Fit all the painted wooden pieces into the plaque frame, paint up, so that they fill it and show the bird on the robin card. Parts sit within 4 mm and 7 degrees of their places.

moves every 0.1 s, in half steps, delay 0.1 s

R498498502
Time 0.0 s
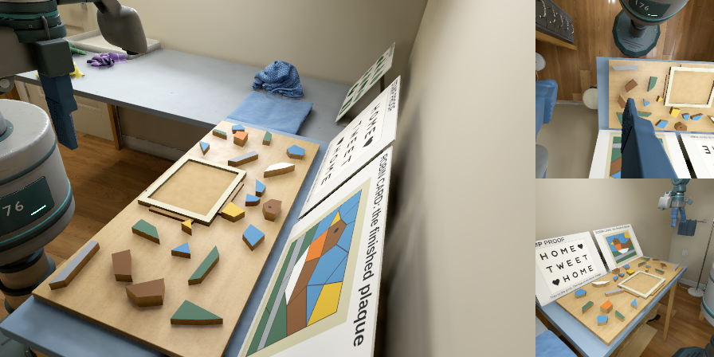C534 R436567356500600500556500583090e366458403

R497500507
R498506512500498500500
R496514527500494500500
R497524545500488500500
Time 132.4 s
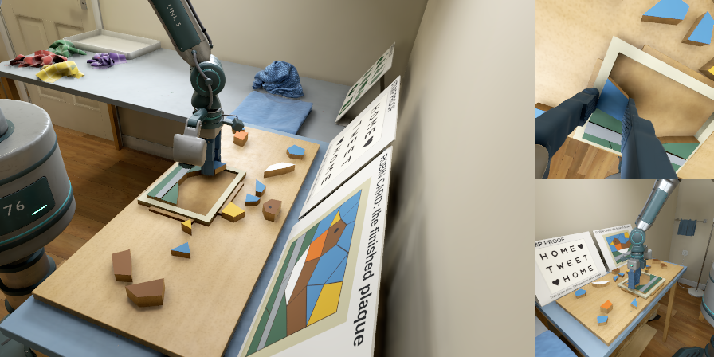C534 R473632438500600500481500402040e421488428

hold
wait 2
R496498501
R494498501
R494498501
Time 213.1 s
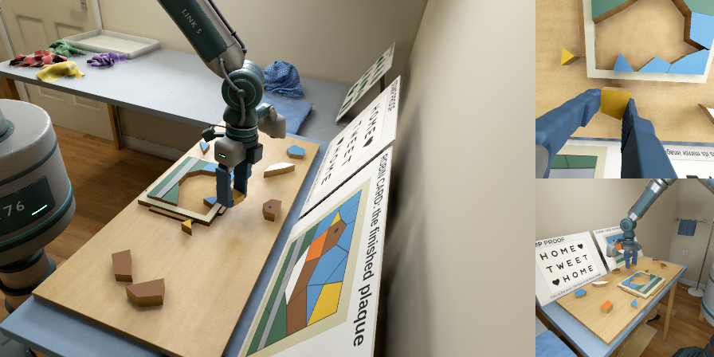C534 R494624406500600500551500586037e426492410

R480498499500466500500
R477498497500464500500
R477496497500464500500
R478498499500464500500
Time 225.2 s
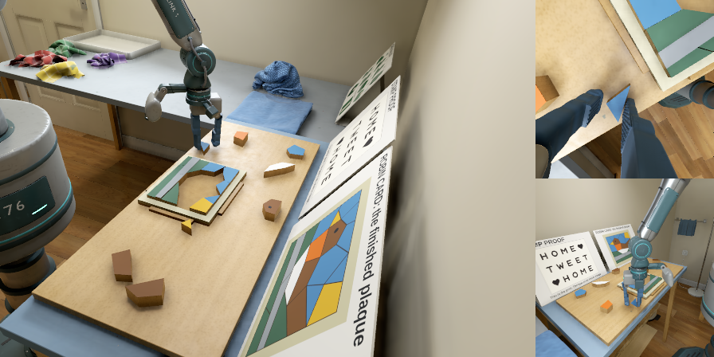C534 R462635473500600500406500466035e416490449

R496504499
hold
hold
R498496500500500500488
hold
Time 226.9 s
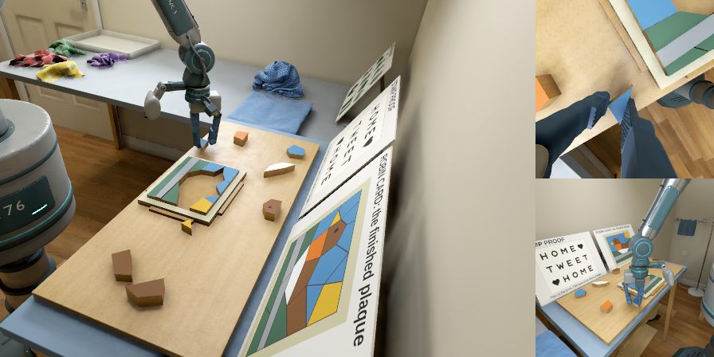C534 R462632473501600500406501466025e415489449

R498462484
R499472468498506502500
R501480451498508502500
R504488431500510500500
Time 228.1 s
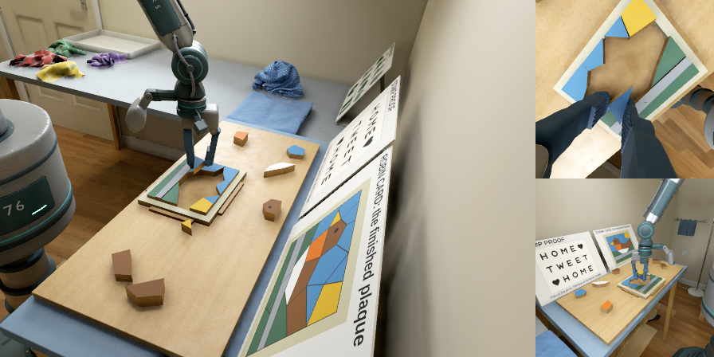C534 R465625430500600501401500489025e414480423

R505502410498514500500
R504508422498512500500
R503510437498510498500
R500512460
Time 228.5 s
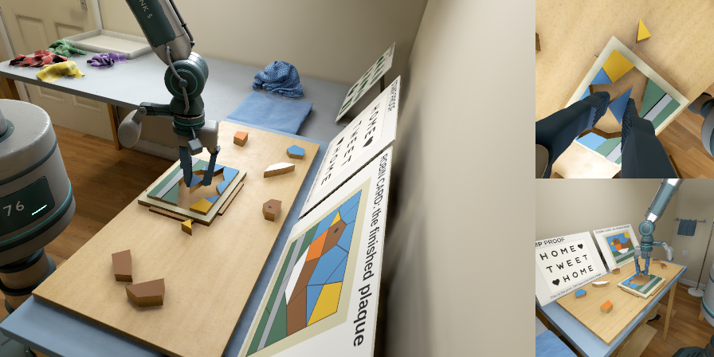C534 R466626415500600500400500498025e415481416

R499512478
R499508492500502500500
R498504498
R498500498
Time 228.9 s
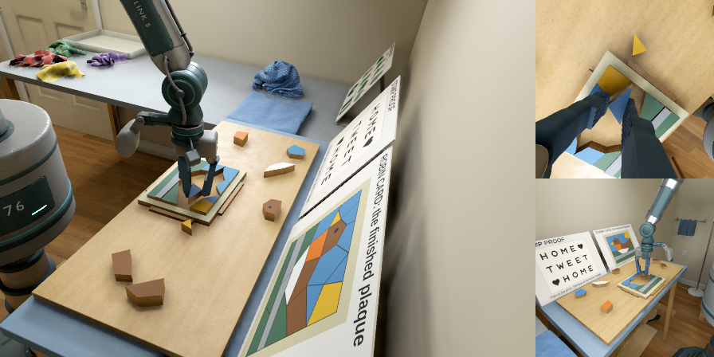C534 R467629411500600500400500500025e417483412

hold
R498498498
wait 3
R498498500
R498500502500498500500
R498502502
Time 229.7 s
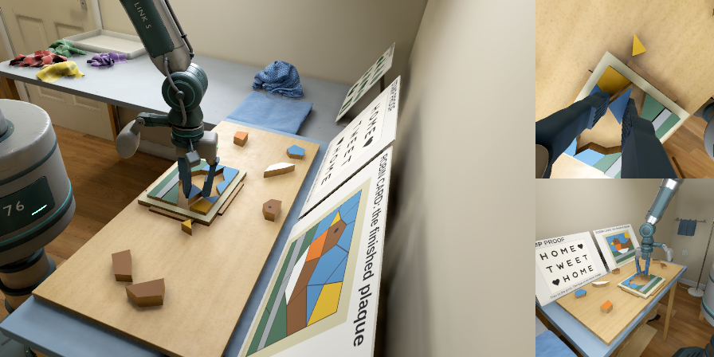C534 R467629411500600500400500499025e418483412

R498502500
R498502498
R497502496
R498502498
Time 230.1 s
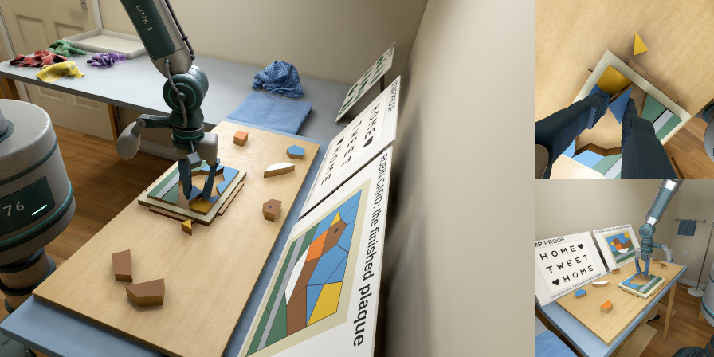C534 R467630411500600500400500499025e418484412

hold
R498500500
hold
hold
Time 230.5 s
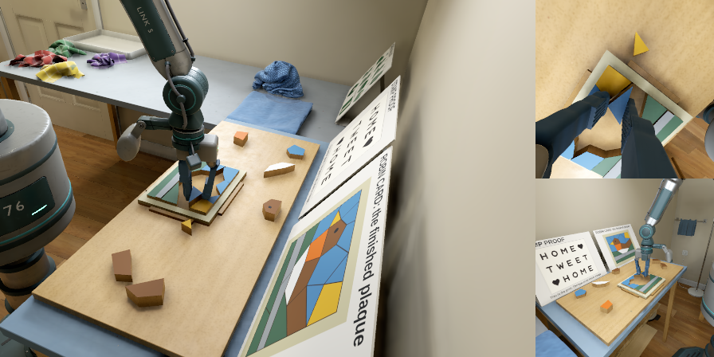C534 R467631411500600500400500499025e419484412

R500498498
hold
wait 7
R500498500
hold
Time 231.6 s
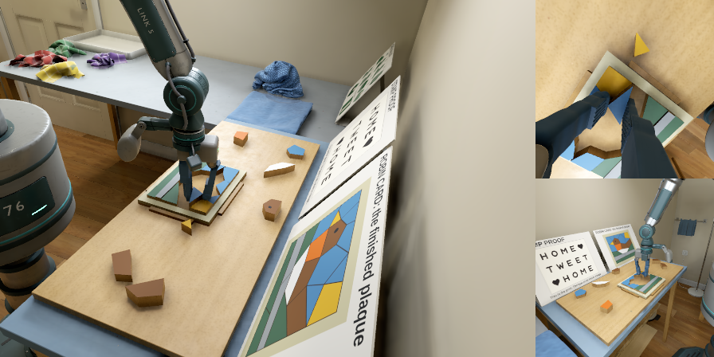C534 R467631410500600500400500499025e419484412

hold
R498496500500500500505
hold
hold
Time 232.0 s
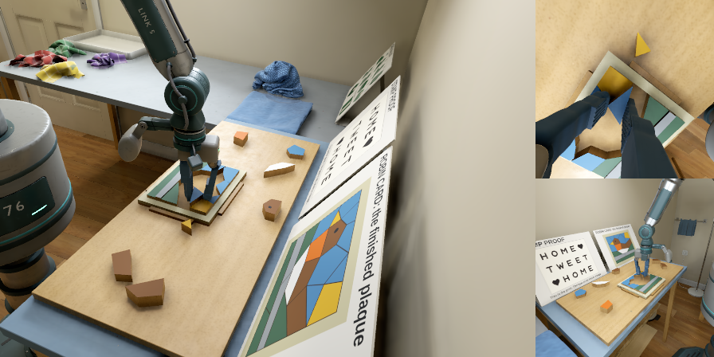C534 R468631411500600500400500499025e419484412

hold
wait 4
R498498498
R500498498
R500498498
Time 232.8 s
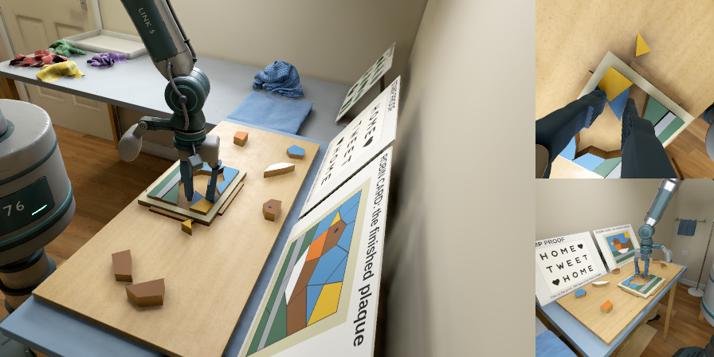C534 R468631410500600500400500499030e419485412

hold
R498498498
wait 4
R496496499
R494494501
R496490501
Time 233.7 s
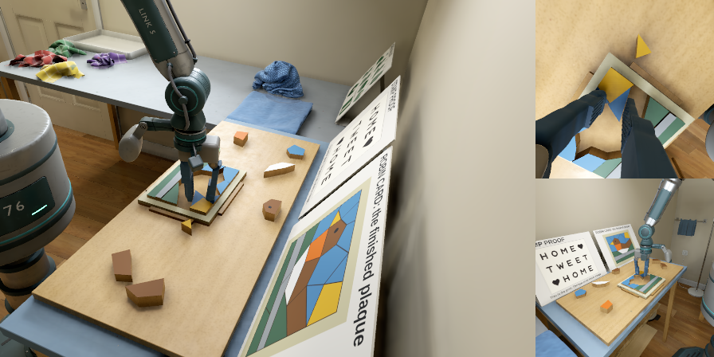C534 R468631410500600500400500499030e419484412

R496482501
R498476500
R496476501
R496480501
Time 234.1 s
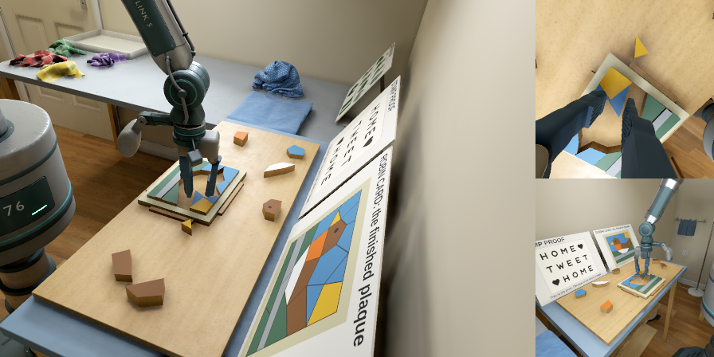C534 R468627410500600500400500499030e417482412

R498486500
hold
R498496500
hold
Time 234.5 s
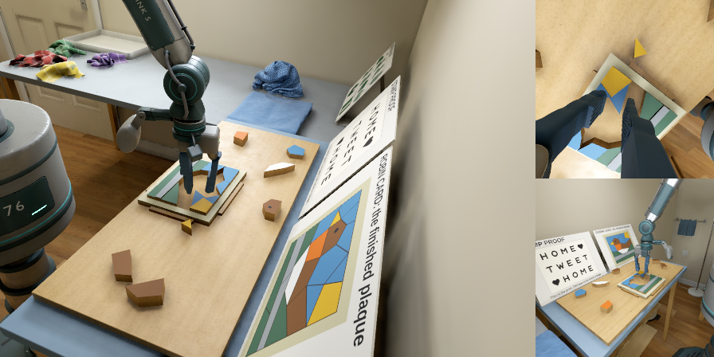C534 R468626411500600500400500499030e416481412

hold
R496492499
R495486495500504498540
R492484487500508498500
R487484480500514500500
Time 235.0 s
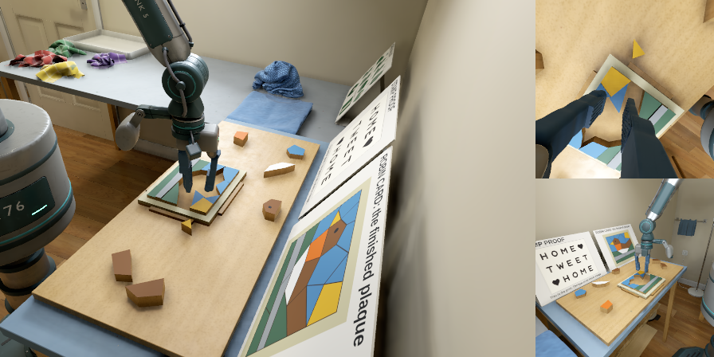C534 R467624410500600500400500502030e414480412

R481490470500522500500
R474496461500528500500
R469500456500532500500
R467500454500536500500
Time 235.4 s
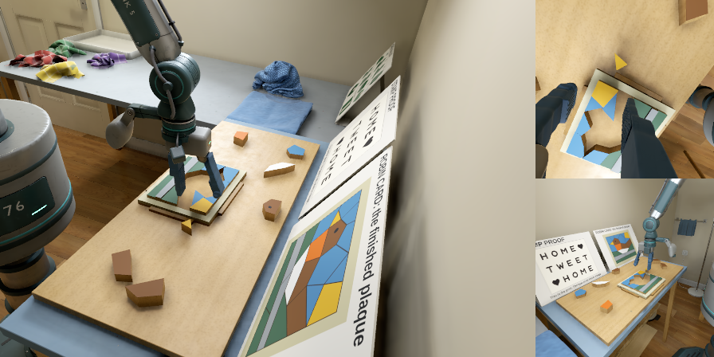C534 R462623402500600500402500521070e411478408

R467500454500538500500
R469500454500536500500
R469498454500536500500
R471496454498536500500
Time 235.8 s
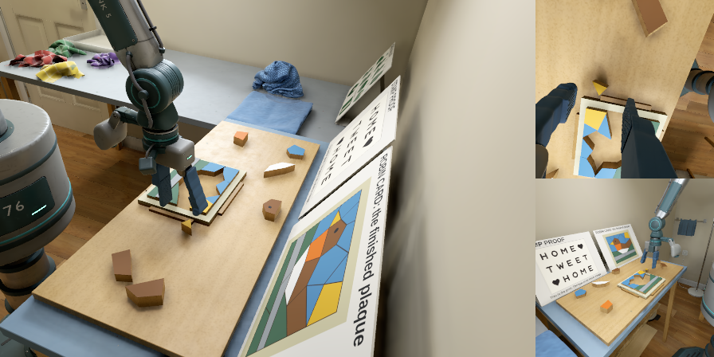C534 R456623393501600501411500546070e409477402

R470494452498536500500
R470494452500538500500
R470496452500538500500
R470498452500536500500
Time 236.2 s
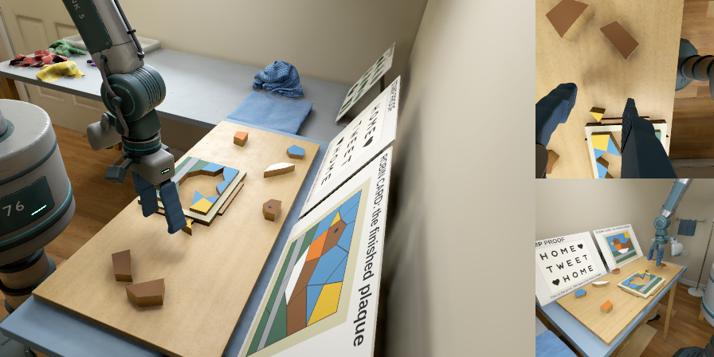C534 R451623383501600500427500569070e405475396

R469500452500536500500
R469502452498536500500
R471504456498534500500
R474506461500530500500
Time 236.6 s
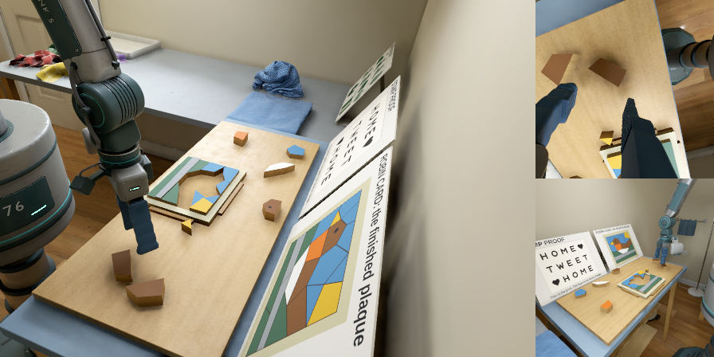C534 R445624374501600500445500584070e403475392

R479508471500524502500
R485510478498518502500
R490510487498510500500
R493510495500506500500
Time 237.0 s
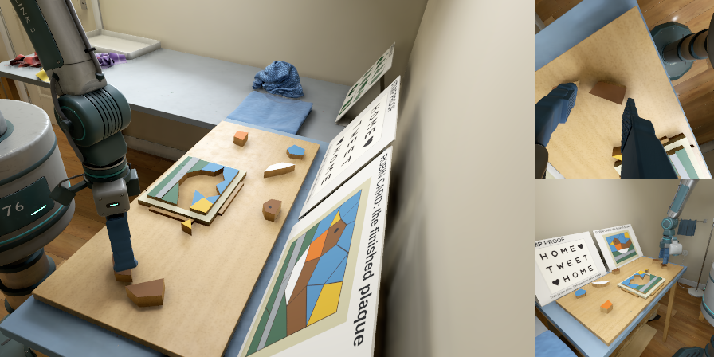C534 R442626368500600500460500592070e403476387

R496508499
R498506500
hold
hold
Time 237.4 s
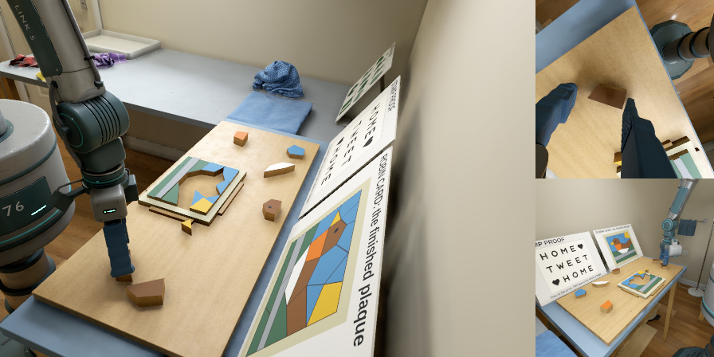C534 R441628367500600500461500592070e404477386

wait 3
R500500502500498498500
R503502504500496498500
R503506504
R503508504
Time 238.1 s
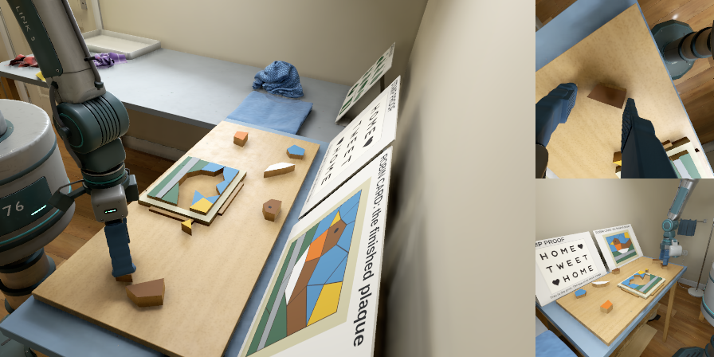C534 R442628368500600500459500591070e405478386

R500510502
R500510502
R498510502
R498508502
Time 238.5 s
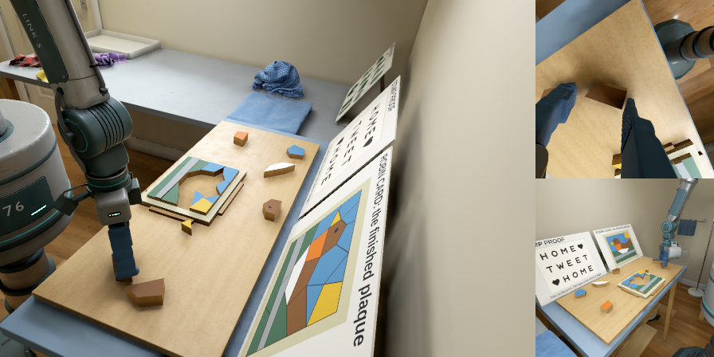C534 R442631368500600500459500591070e407480385

R498508502
R498508500
R498510500
R498510500
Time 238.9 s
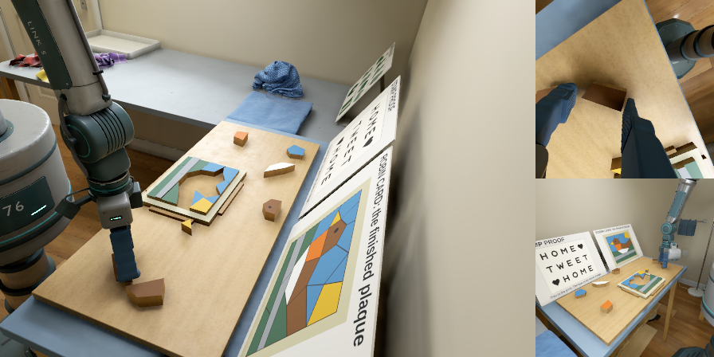C534 R442633368500600500459500591070e409481385

R498510500
R498508500
R500506500
hold
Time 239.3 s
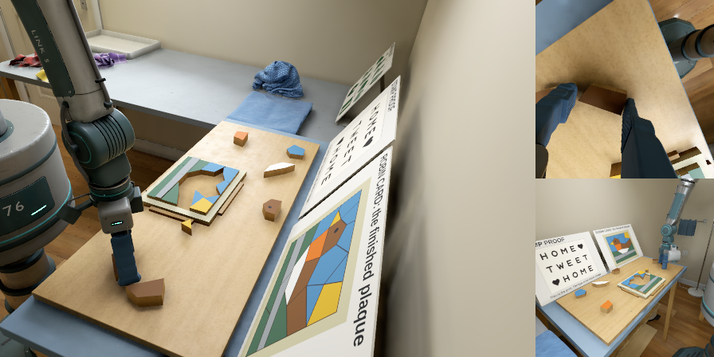C534 R442636368500600500459500591070e410483384

hold
R498498500500500500490
hold
hold
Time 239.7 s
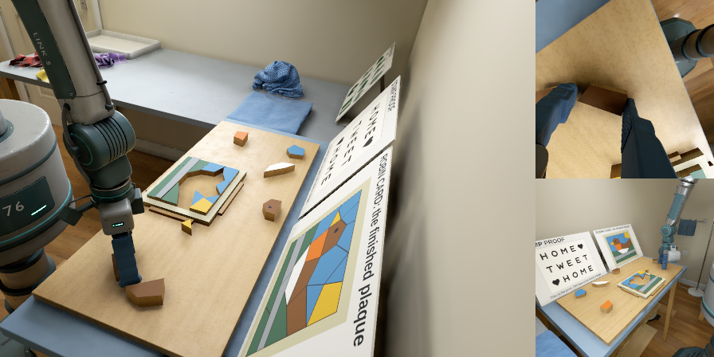C534 R443636368500600500459500591069e410483384

hold
hold
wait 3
R498490500
R498482500
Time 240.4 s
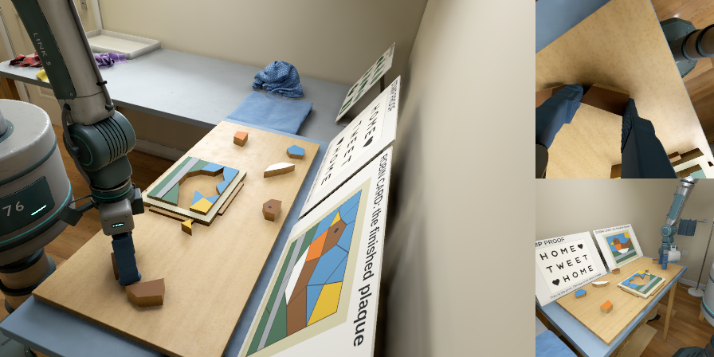C534 R443635368500600500459500591063e410483384

R496472501
R496466503
R499462506
R504462514500502500500
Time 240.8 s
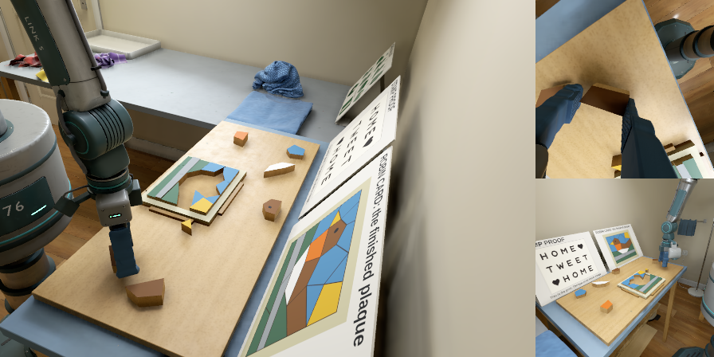C534 R442629369501600500459500591063e406478386

R513468532500506500500
R522478551500510500500
R531488570500512500500
R536494579500514500500
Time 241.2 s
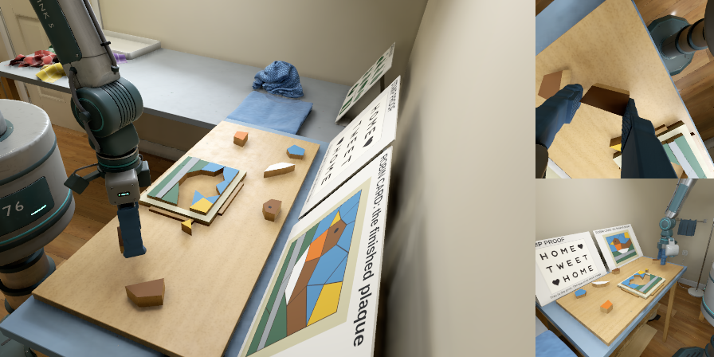C534 R447625378500600499466501594063e405476394

R537498583500516500500
R535500582502516500500
R536500579502516498500
R536500579502516498500
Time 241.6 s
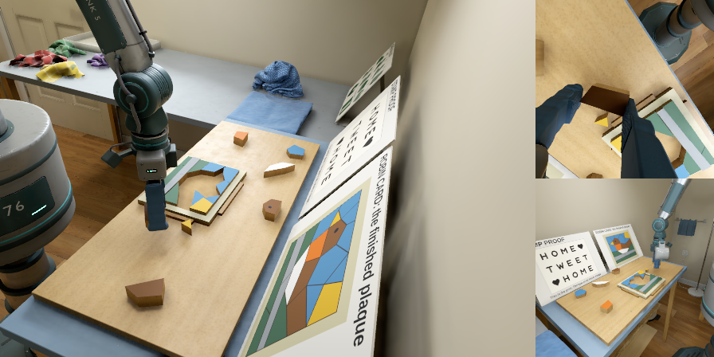C534 R454625393500600499475501597063e408476402

R535500582502516500500
R532504580502516500500
R529508572502514498500
R521514561502512498500
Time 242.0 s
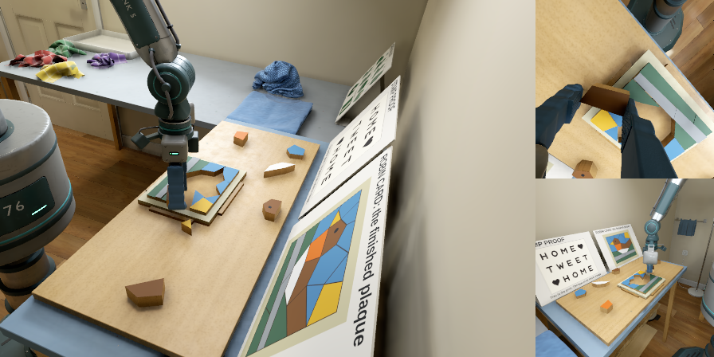C534 R462626412500600499488501599063e414480413

R514514540504508499500
R505512521
R501508506
R496504503500500498500
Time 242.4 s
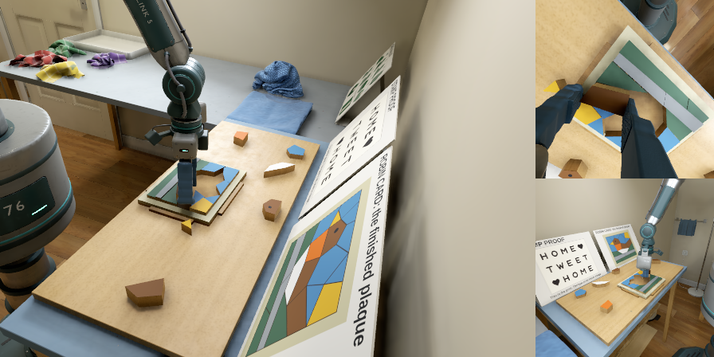C534 R465629418500600500492500600063e417482416

hold
R498498498
hold
R498498498
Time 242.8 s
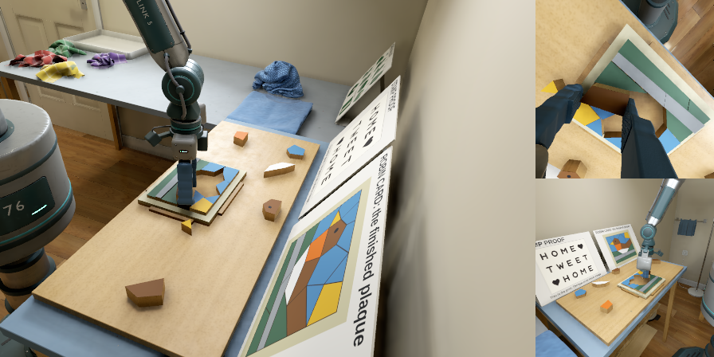C534 R465630418500600500492500600063e417482416

hold
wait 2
R502498498502500500500
R504500497
R504502497
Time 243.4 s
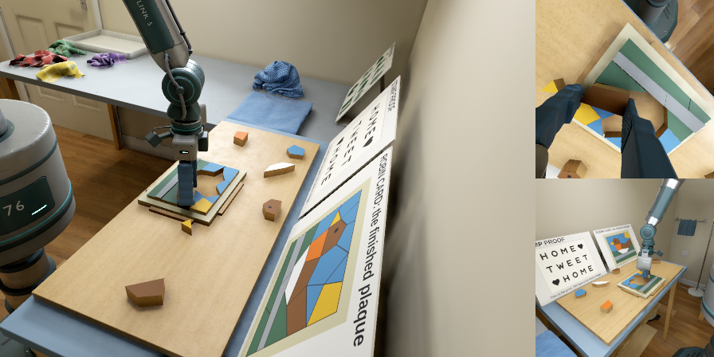C534 R465630418500600501492499600063e417483416

R500504500
R498504500
R496504499
R496502499
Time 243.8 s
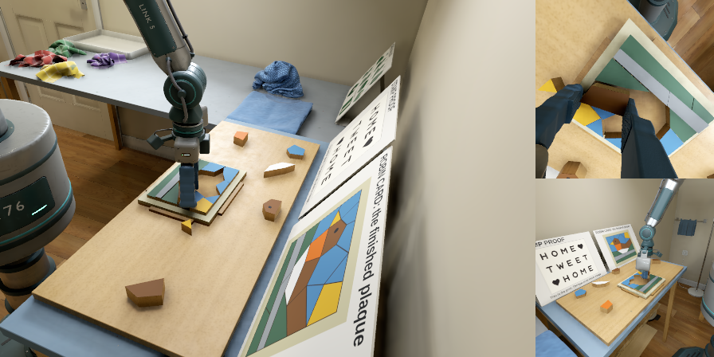C534 R465631418500600500492500600063e418484416

R496500499
R493498497
R493498495
R493498497
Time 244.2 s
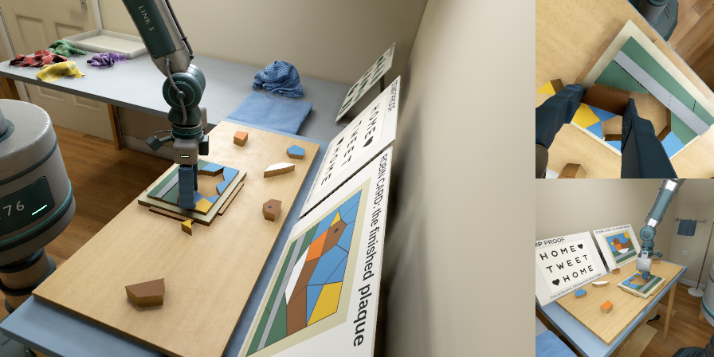C534 R465632417500600500492500600063e419484416

R495498497
hold
R498498498
hold
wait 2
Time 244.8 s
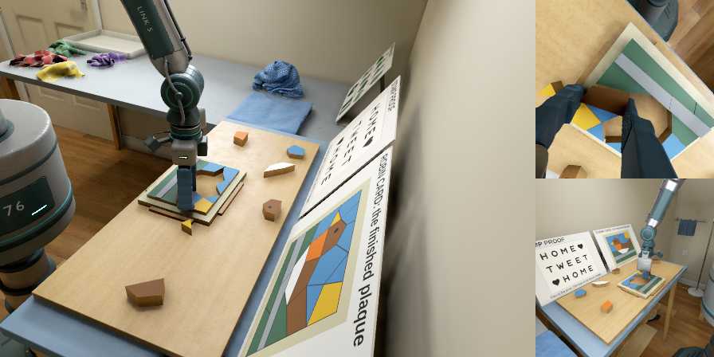C534 R464632417500600500492500600063e418484416

R498498502
R497498505
hold
R498498502500500500514
R498498500500500500505
